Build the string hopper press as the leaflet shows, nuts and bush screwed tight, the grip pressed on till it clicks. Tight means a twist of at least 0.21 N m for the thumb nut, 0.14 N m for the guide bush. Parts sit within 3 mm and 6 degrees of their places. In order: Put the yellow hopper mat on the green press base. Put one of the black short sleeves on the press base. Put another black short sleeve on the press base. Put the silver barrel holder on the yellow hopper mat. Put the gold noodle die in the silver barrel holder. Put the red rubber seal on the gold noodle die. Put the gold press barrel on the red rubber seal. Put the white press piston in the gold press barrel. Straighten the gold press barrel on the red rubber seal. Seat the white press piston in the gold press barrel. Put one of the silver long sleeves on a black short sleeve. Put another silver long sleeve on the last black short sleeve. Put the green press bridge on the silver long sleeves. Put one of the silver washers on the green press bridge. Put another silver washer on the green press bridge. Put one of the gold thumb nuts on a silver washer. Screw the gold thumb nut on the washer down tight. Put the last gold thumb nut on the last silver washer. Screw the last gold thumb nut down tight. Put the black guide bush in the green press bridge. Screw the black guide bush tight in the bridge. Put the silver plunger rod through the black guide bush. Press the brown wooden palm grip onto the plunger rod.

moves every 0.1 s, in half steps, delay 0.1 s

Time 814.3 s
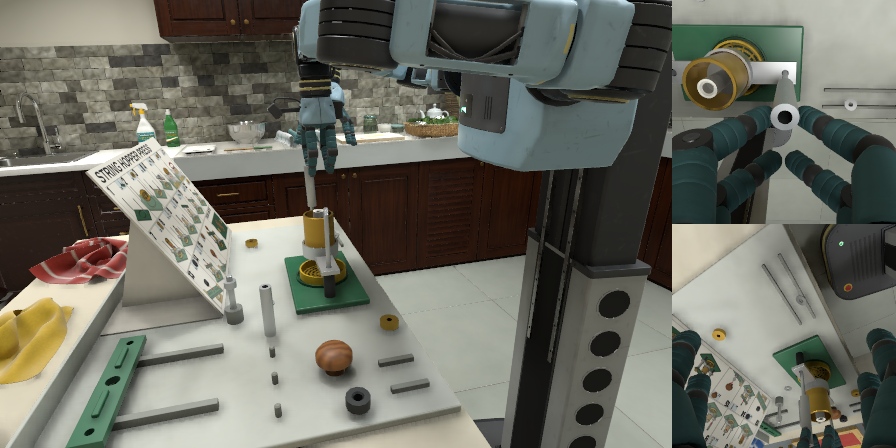C520 R493531493493597477595500469112t518434631i519566631m481566631r481434631e558493551 L491538440501600501478499598012t518515631i519486631m481491629r481509628e510484366

L503514497t500495498
L503514497
L501514498m500501500r500499500
L501514498i500509497m500501499r500498499
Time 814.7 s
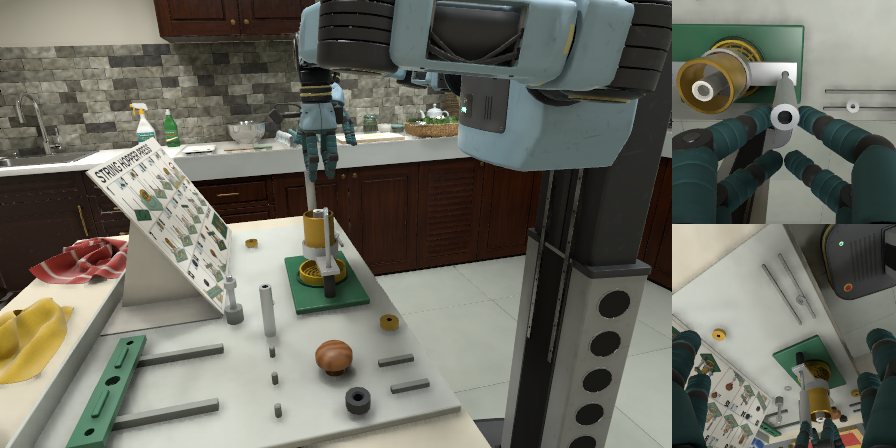C520 R493531493493597477595500469112t518434631i519566631m481566631r481434631e558493551 L491541440501600501478499598012t518515631i519486630m481492628r481508628e510486366

L501514498m500502499
L503514497t500494498
L503512497i500509496
L501512498i500510496m500502499r500498499
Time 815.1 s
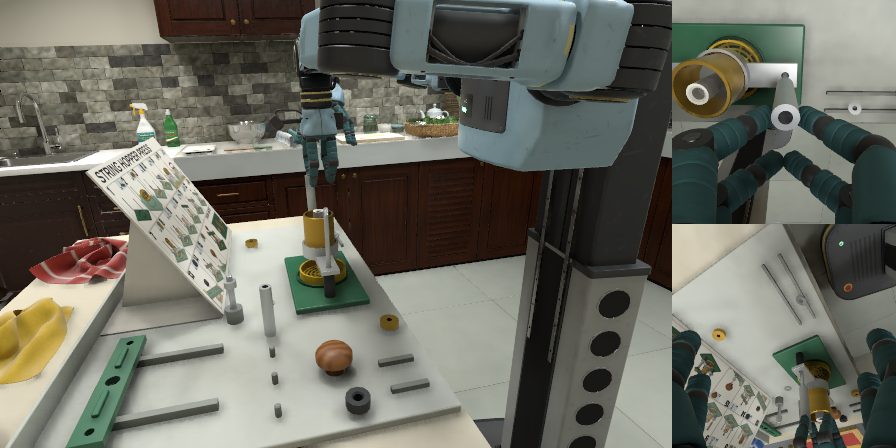C520 R493531493493597477595500469112t518434631i519566631m481566631r481434631e558493551 L491543440501600501478499598012t518515631i519487630m481492628r481507628e509487366

L499512498
L499514498
L499514498t500493497i500510496m500503499r500498499
L501514498t500492497i500512495m500504498r500496498
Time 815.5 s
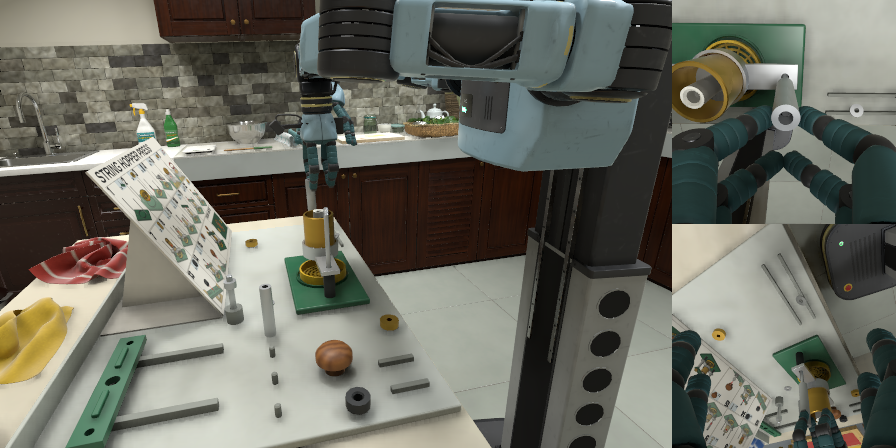C520 R493531493493597477595500469112t518434631i519566631m481566631r481434631e558493551 L491545440501600501478499598012t518515631i519487630m481493628r481507628e509488366

L501514498t500491497i500514495m500506498r500494498
L501514498t501490496i500515493m500506497r500493497
L501514498
L501514498
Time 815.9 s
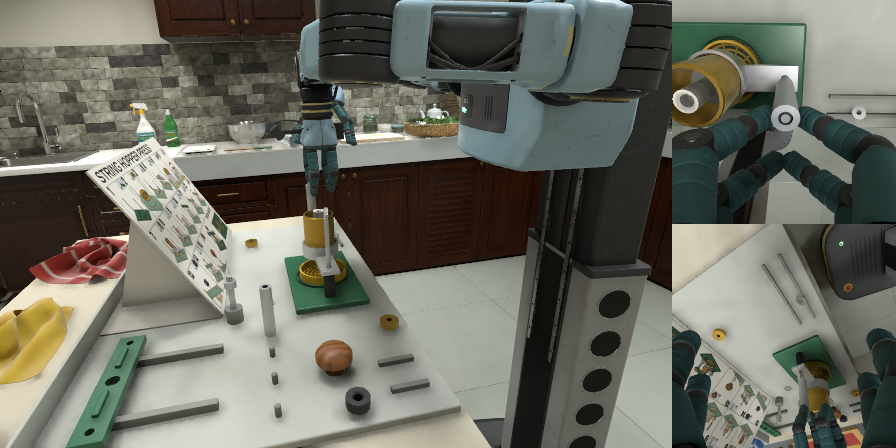C520 R493531493493597477595500469112t518434631i519566631m481566631r481434631e558493551 L491548441501600501478499598011t518514631i519487630m481494628r481506628e509489366

L501514498
L499514498
L499514498
L499514498
